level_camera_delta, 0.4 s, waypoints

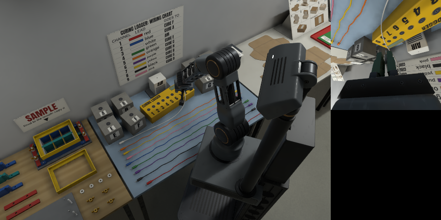R 58 1054 986, 2 86 51, -100 4 -3, 10. Base. Camera 1242, -3 78 62, 100 4 0

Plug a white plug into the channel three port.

R384533462501472501490 B500500500
